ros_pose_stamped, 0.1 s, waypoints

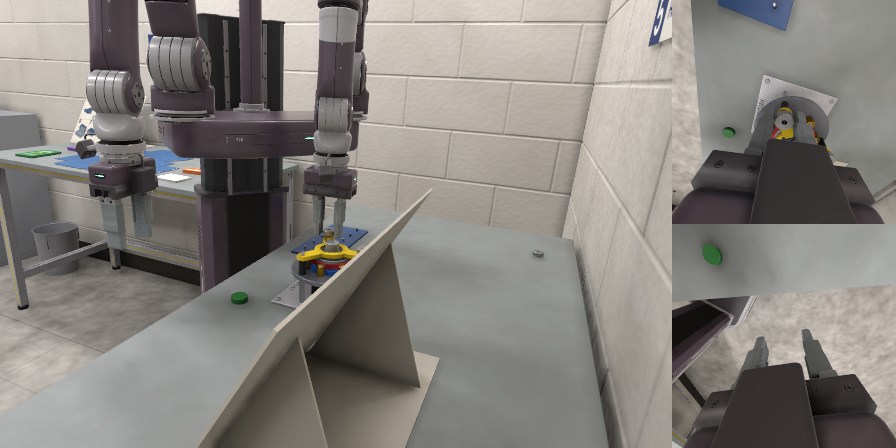R 295 -327 147, 0 0 -100, 70 -72 0, 50. L 305 34 116, -1 0 -100, 71 70 -1, 30. Base. Camera 1067 -377 409, -83 47 -31, 48 88 4
right_pose: {position: {x: 0.2947, y: -0.3270, z: 0.1465}, orientation: {x: 0.927, y: 0.375, z: 0.002, w: 0.000}}
right_gripper: {position: 0.0498}
left_pose: {position: {x: 0.3048, y: 0.0339, z: 0.1157}, orientation: {x: -0.384, y: -0.923, z: 0.001, w: 0.004}}
left_gripper: {position: 0.0302}
base: {forward: 0.0000, left: 0.0000, turn_left: 0.000}

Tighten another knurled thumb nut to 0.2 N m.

right_pose: {position: {x: 0.2946, y: -0.3266, z: 0.1467}, orientation: {x: 0.927, y: 0.375, z: 0.002, w: 0.000}}
left_pose: {position: {x: 0.3052, y: 0.0339, z: 0.1161}, orientation: {x: -0.386, y: -0.922, z: 0.001, w: 0.004}}
left_gripper: {position: 0.0023}
base: {forward: 0.0004, left: 0.0004, turn_left: -0.001}
